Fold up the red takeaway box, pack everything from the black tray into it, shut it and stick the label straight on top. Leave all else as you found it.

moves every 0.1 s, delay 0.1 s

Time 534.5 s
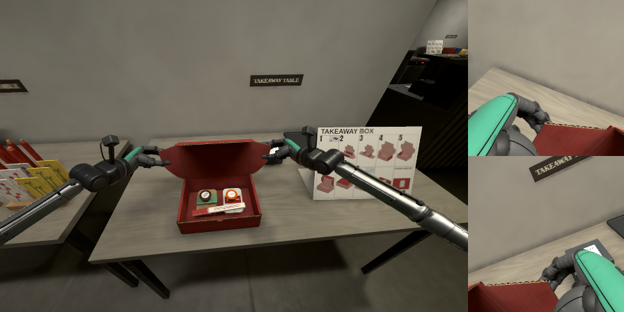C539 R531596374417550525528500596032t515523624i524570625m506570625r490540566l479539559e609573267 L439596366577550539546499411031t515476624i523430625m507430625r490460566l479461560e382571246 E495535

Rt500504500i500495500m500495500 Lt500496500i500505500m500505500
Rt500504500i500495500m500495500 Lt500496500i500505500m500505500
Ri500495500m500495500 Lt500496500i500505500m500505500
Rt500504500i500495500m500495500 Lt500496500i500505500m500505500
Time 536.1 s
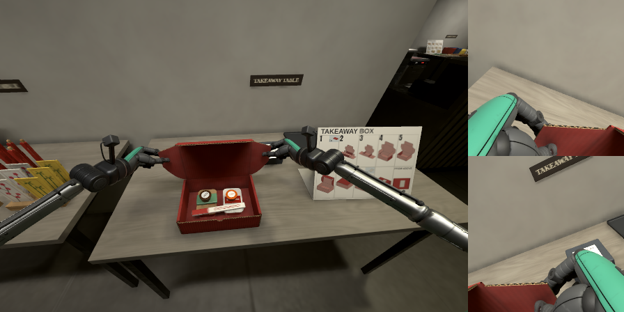C539 R531596374417550525528500596000t515539623i522550625m507553625r490540564l479539557e609573267 L440597366577550539546499411000t515460623i525450625m509447625r490460563l479461557e382571246 E495535

R500500499500503500500i497483492r500500497 L500499498500497500500i494515493m496518489r500500497
R500501498499506500500r500500497l500500498 L500500497500495500500t505468483i495516492m498518489r500500497l500500498
R500500496499508500500t505531484r500500497l500500498 L501500496500492500500i497517492l500500498
R500500496500509500500 L501501496500490500500r500499497l500500498
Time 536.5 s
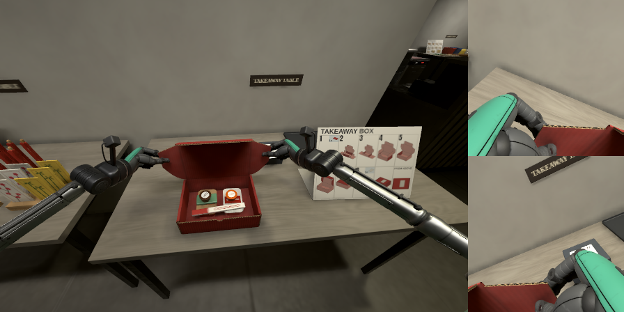C539 R530596374419550530535501594000t515539623i523550625m506553625r490540560l479540554e607576265 L440596365574550545552500414000t514460623i523449625m506446625r491460559l479460554e384575244 E495535

R499500496500511500500r500501497l500501498 L501500496500489500500
R499500496500511500500 L501500496500489500500l500499498
R499500496500511500500 L501500496500489500500i497516492r499499499
R499500496500511500500i496484492m498482489r500501499l500501499 L501500496500489500500
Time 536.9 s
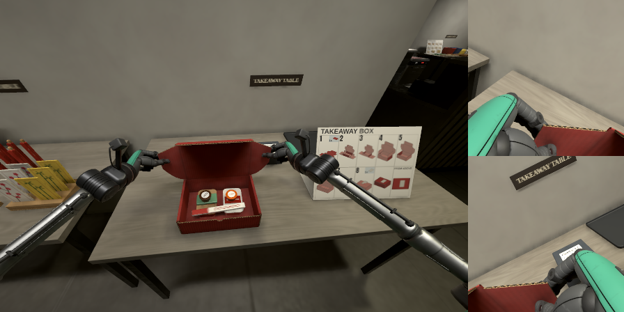C539 R530596372425550543549500587000t514539623i523549625m506553625r490541557l479541552e603584261 L440596364566550556565500424000t514460623i522450625m506446625r490459557l479459552e389584241 E495535

R499501495500511500500e488515493 L501501496500489500500e513515496
R499501494500511500500 L502501494500489500500r500499499l500499499
R498501494500511500500t506532484i497484492r500501499 L502501494500489500500
R498501494500511500500 L502501495500489500500
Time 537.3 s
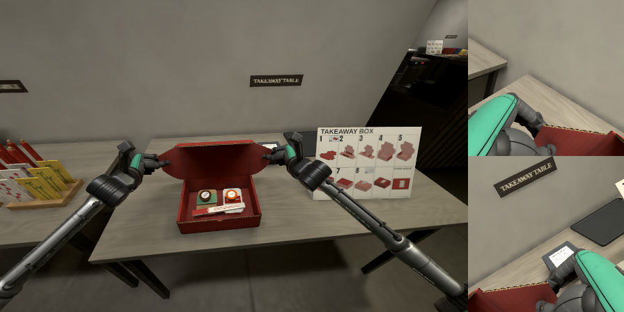C539 R530596370432550554563501578000t514539623i522550625m507553625r490542557l478541551e597591258 L441596362556550566576500435000t513460623i521450625m506446626r490458556l478458551e395590239 E495535

R497501495500512500500 L503501495500489500500
R497500495500512500500 L503501494500488500500m499519488
R498500494500511500500t506532483i495486493m497481488r499501500 L503501494500488500500
R498500493501511500500 L503501494500489501500
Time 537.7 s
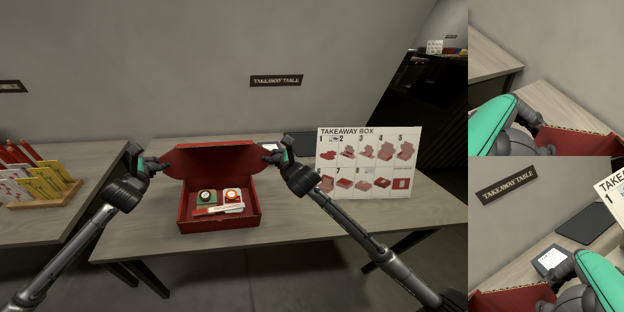C539 R530597368442550564574501567000t514539623i524549625m507553626r490542556l478541551e590597256 L441597359545550574586500449000t513460623i521450625m505446626r490457556l478458551e403596238 E495535

R497500493501511499500e484509498 L504501494500489501500
R497500493500512499500 L505501494500489500500
R496500492500512500500t508532484i498484492 L506501494499489500500e517508505
R495500492500511500500 L507501494499488500500
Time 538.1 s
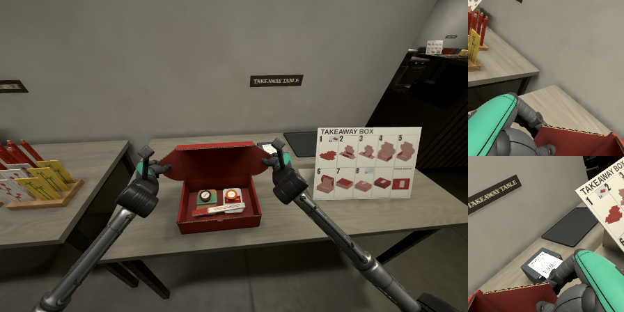C539 R529597365453550573584500554000t513539623i521549625m506554626r490543556l478541551e583601255 L443597357533550580593500463000t513460623i521450625m505446626r490457556l478458551e410601239 E495535

R495500492500511500500 L507501493500489500500t509468483i498514493m499520487
R495500492500511500500 L507501493500490500500
R495500493500509500500 L506500494500491500500
R497500496500506499500 L504499496500494501500
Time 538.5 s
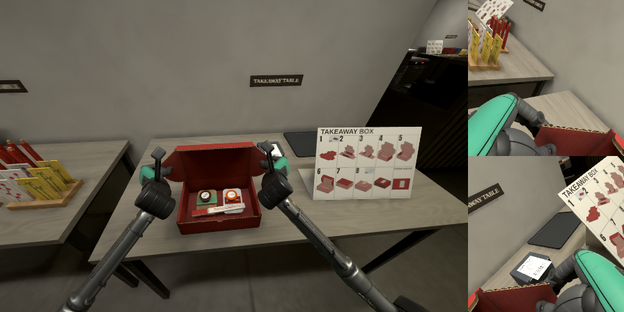C539 R527597362465550579591500540000t513539623i522549625m506553626r490543556l478541551e575604255 L445597354520550584597500477000t514460623i525450625m507446626r490457556l478458551e418604240 E495535

R499500498
L501499500500499500500m498521486
L501499500
hold
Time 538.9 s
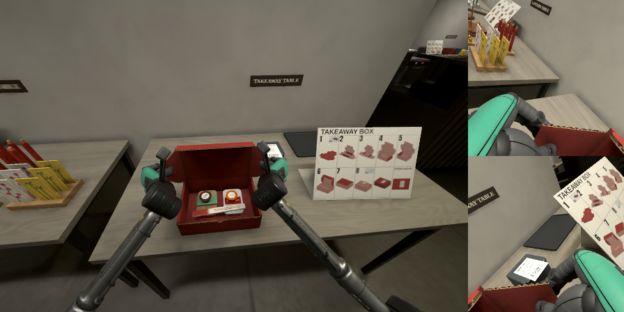C539 R527597361467550580592500538000t513539623i522549625m506553626r490543556l478541551e574604255 L445597354518550585598500479000t514460623i525450625m506446626r490457556l478458551e419604241 E495535

hold
R499500499t508531484i497485493m498480487 L502500499
R497501498 L504500498
R495501496499501500500 L505500497499499500500
R494500495e498501502 L506500496
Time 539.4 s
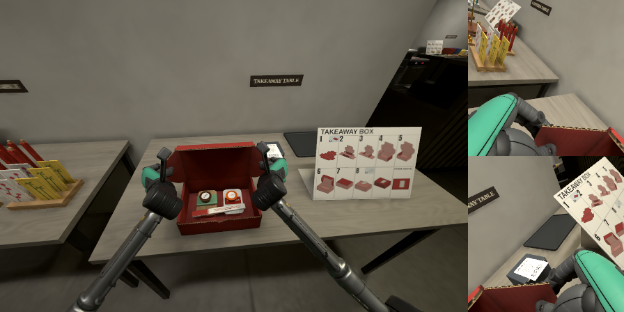C539 R526597361467550580592500538000t514540623i522550625m507553626r490543556l478541551e573605255 L446597353518550585598500480000t514460623i525450625m506446626r490457556l478458551e420605241 E495535

R494500496500501500500 L507500496500499500500
R495499496i497483492m497480487 L508500497
R494499495 L507499496
R494499494 L506499496e501500501
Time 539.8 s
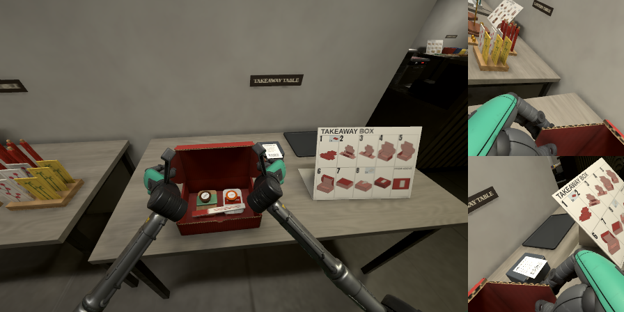C539 R524597359468550580593500537000t515540623i523550625m507552625r490543556l478541551e572605255 L449597352516550585598500481000t515460623i525449625m505447625r490457556l478458551e422605240 E495535

R493499495500501501500i495484492 L507500496500499500500t507468483i494516492m499519488
R493499496 L508500497
R493499497500500500500 L508500498
R492499497500500500500i494485493m498483489 L508501499
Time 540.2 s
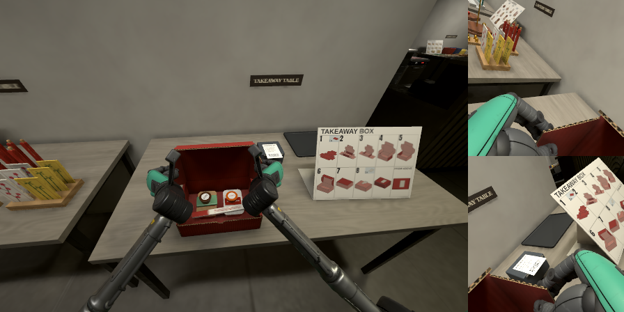C539 R522597357469550581593500536000t517539624i526550625m507551624r490543556l478541551e570605255 L451597351515550585598500482000t515460623i522448625m506448624r490457556l478458551e423606241 E495535

R491499498 L509501499i497518492m499517489
R491500498500500500500i495483492m498484490 L509501499
R492501497i500480490 L509501500499500500500
R492502497 L509501500
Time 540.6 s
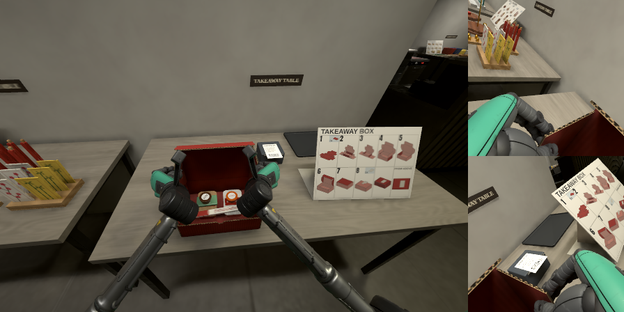C539 R520597357470550581594500535000t516539623i518552625m506550624r490543556l478541551e568606255 L454597350515550585598500483000t516461624i524448626m505449624r490457556l478458551e425606242 E495535

R493501498500500501500i497481490 L509501500500500499500t504467483i495519491m499515491
R493500498 L508501500
Rt501532484i495482491m498485491
hold
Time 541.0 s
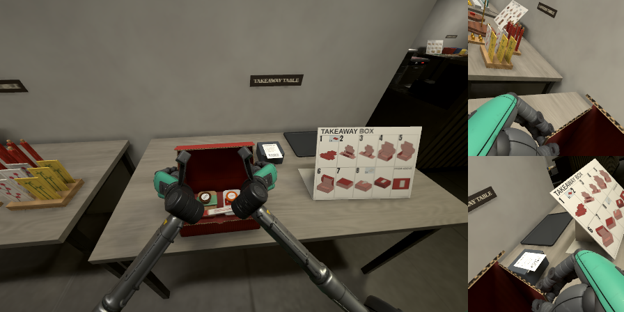C539 R518598356471550582594500533000t519538624i524552626m506550624r490543556l478541551e566606255 L455598350513550586599500485000t518461624i522447626m507448624r490457556l478458551e427606242 E495535

hold
Rt499532484i494484493 Lt502468483i497520490
hold
R496499498 L504501499
R496500496 L505503498501503499500t501468483
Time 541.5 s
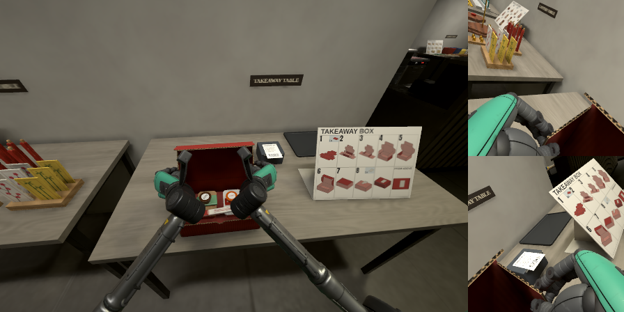C539 R518598355472551581594500533000t520538624i528552626m507550624r490543556l478541551e565606255 L455598350512550586599501485000t518461624i523447626m507448624r490457556l478458551e427606242 E495535

R496502495503497501500 L505504496502503499500
R496503493t497532483 L505506494502502499500e494499493
R496504493503498501500 L505507493502502499500
R496504493503498501500 L505507493t500468483
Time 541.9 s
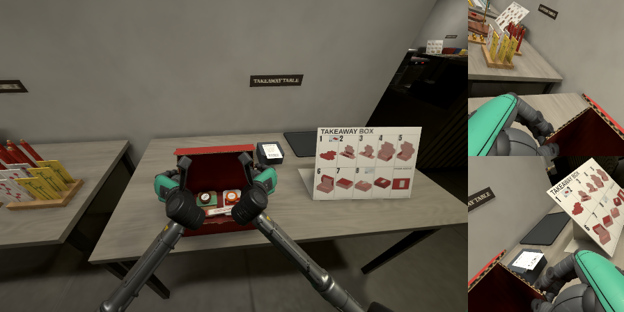C539 R518600353471548583595500533000t520538624i528552626m507550624r490543556l478541551e567607252 L455599348512547587599501485000t518461624i523447626m507448624r490457556l478458551e425607240 E495535

R496504493502497501500m498486492 L505508493501503498500
R497504494502497501500 L505509493501503498500
R497505494502498501500e508500495 L505509494501502499500
R496506494502498501500t496532483m499488492 L505510494501502499500
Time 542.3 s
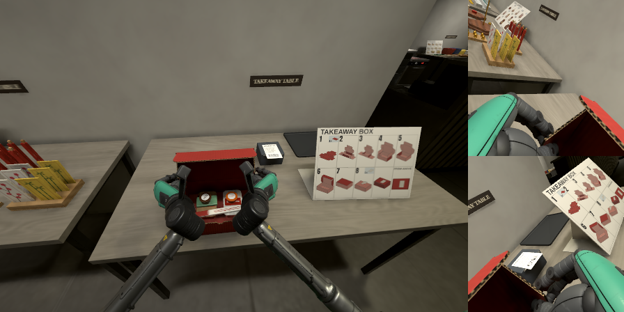C539 R518601351471545584594500533000t520538624i528552626m505550624r490543556l478541551e569607250 L456601345513544589599501485000t517461624i523447626m507448625r490457556l478458551e424607237 E495535

R496506494 L505510494
R497507493501497501500 L505510494500503499500
R497506494501497501500 L505511494500503499500
R497506494501497501500 L505511495500502499500
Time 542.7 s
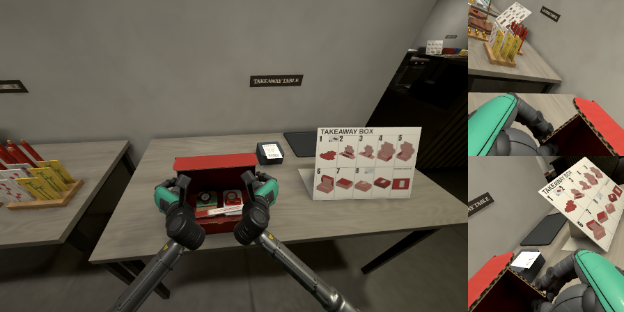C539 R519604348470542586594500533000t520538624i528552626m507550624r490543556l478541551e572607247 L456603342513541590599501485000t517460624i523447626m508448625r490457556l478458551e423607233 E495535

R496505496 L505510496t500468483i496520491
R496504497500498500500t495532484i491483492m498487493 L505509497499503499500
R496502498500498500500
L504505500t499468483i495519491
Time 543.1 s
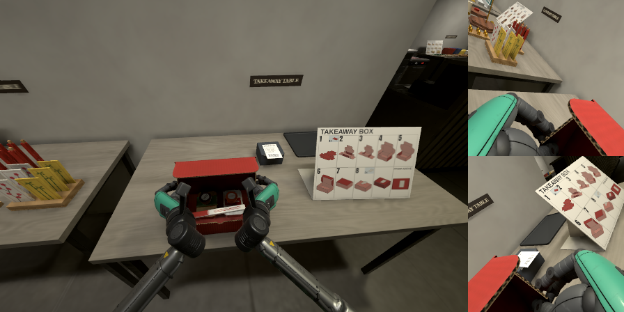C539 R519605346470540587594500533000t518538624i527552626m505550624r490543556l478541551e572607245 L456605341513539591599501485000t517460624i525446626m508448625r490457556l478458551e422607231 E495535

R496501500
hold
Rt496532483i492482491m501489493
R496503499 L504506500
R497505498500498500500 L504507498499502499500
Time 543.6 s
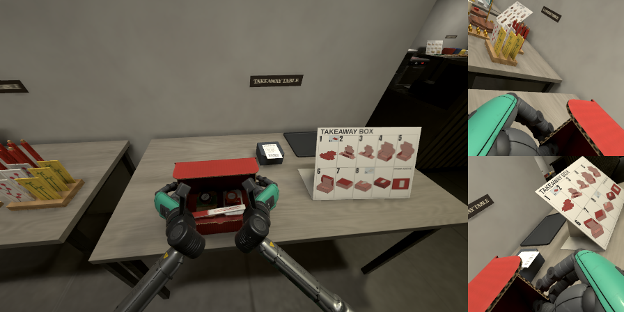C539 R519605346470540587594500533000t517538624i524552626m502549624r490543556l478541551e573607245 L456605341513539591599501485000t517460624i523446626m507448625r490457556l478458551e422607231 E495535

R497507496500498501500i494479489m502488492 L504509497500502499500
R497508496500498501500 L504510497
R497509495500498501500 L505511496500503499500
R497509495501498501500m499489494 L505511496501503499500
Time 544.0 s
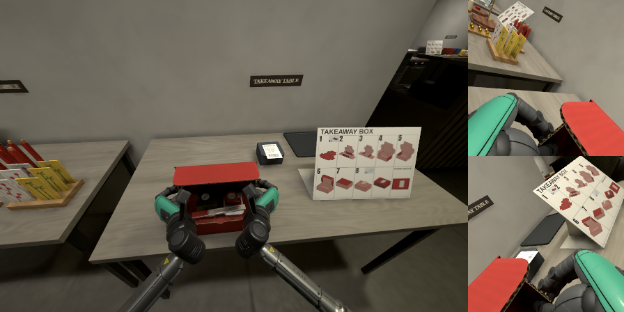C539 R519607345470538588594500533000t516538624i523552625m507551625r490543556l478541551e573607243 L457607339514537592599500485000t516460624i523446626m507448625r490457556l478458551e422607229 E495535

R497509495 L504511496
R497510496501497501500 L504512497500502500500
R497510496501497501500 L505512497501502499500
R497510496501498501500 L505512497501502499500e495499498
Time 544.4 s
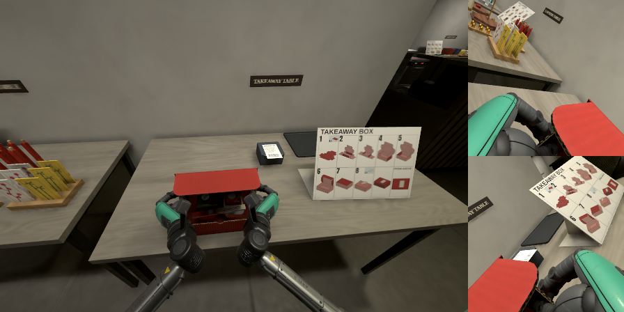C539 R519611343469534589594500533000t516538624i523552625m507551625r490543556l478541551e575607240 L457611337514533593599501485000t516460624i523446626m508447625r490457556l478458551e421607226 E495535

R497508497 L504510499
R497506498500498500500 L503508500
L503506500499503500500
hold
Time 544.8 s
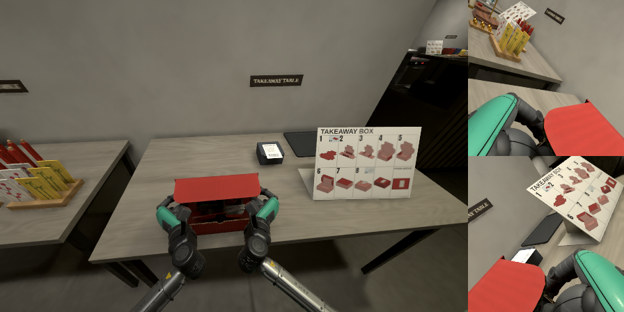C539 R519612342469532589594500533000t515538624i523552625m507551625r490543556l478541551e576607239 L457612336514532594599500485000t516460624i523446626m508447625r490457556l478458551e420607226 E495535

hold
R498501500 L502503501
R500500500t498524489i497484493m498491495 L500502501t499476489i497515494m497513493
R502500500499498500500t499509497i499495498m499497498 L498501500t499491497i499505498m499505498
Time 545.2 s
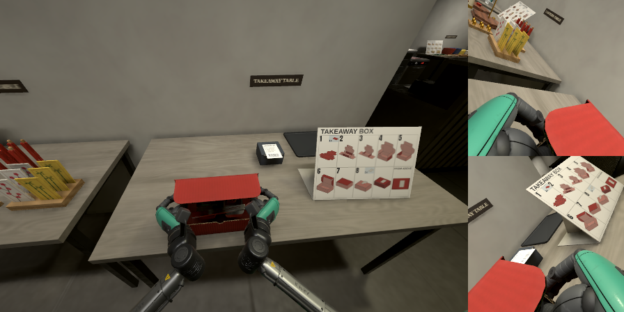C539 R519612341469532589594500533000t515538624i523552625m507551625r490543556l478541551e576607239 L457612336514531594599501485000t515460624i523446626m507447625r490457556l478458551e419606225 E495535

R502499500t500499500i499501500m500501500 L498501499t501501500i500499500m502499500
R501499500i498502500m501502500e506497502 L497501499t501501500i501498500m505497501
R501499499i499500500m501500500 L497500499i501500500m502499500
R501499498i499500500m501500500 L499500498i500499500m500499500
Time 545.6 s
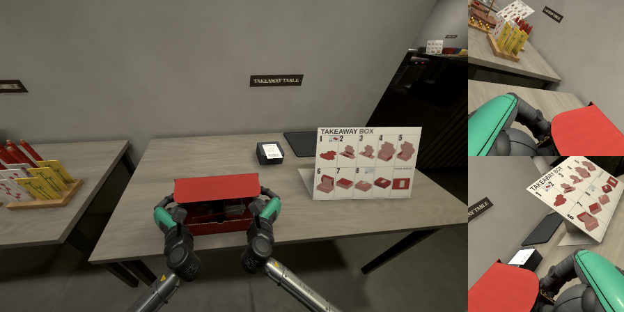C539 R520612341467532589594500535002t515537624i524555626m508553626r490543556l478541551e578606239 L456612335516532593599500483002t516462624i523444626m508446626r490457556l478458551e418606224 E495535

R501500498t500496500i499503500m500503500 L500500498t499504500i499497500m500496500
Rt500489500i501513500m500512499r500499504l500499503 Lt499511500i500489499m500488499r500500503l500502504
R500500499t500484500i501518498m498520498 Lt499515500i500485498m500481498r500501504l500501503
Rt500489500i500518497m498518498r501497504l501497504 Lt500511500i501483497m498484498r500502507l501502506
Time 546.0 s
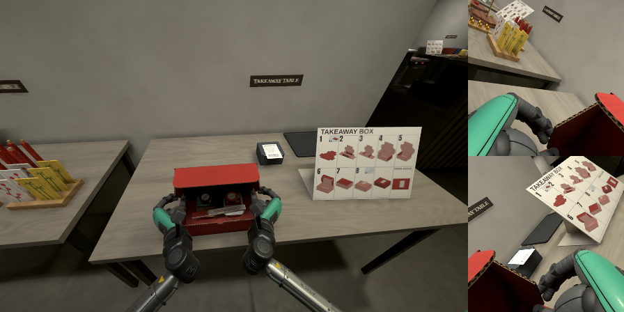C539 R520612341467533589594500535022t515528624i524566626m508564625r490542559l478541553e578606238 L455612335516533593599500483022t515471624i523434625m508434625r490458558l478460553e417605223 E495535

Rt500496500i500509499m499507500r500499505l501499504 Li501491499m499494500r500501504l501501503
Ri500500501m500499501r500499505l500500503 Li501499501m499501501r500500504l500500502
Rr500500504l500500503 Li500504501m500503501r500500502l500500502
Ri500496501 Li500504501r500500502
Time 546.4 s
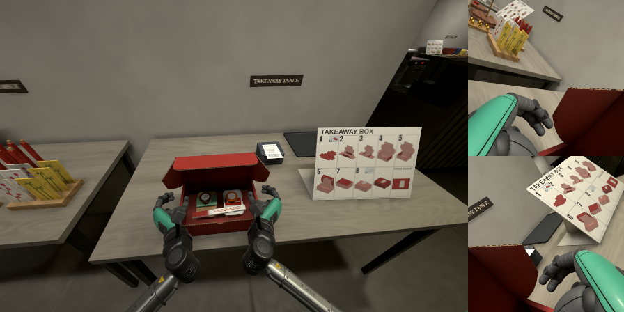C539 R520612341467533589594500535034t515523624i524573625m507572625r490540564l478539557e579606238 L455612335516533593599500483034t515477624i524426625m507428625r490459563l478460556e417605223 E495535

Rr500500501 Lr500500502 B497500500
Rr500500501l500500501 Lr500500502l500500502 B486500500
L500499498r500501501 B473500500
Lr500501501 B465500500
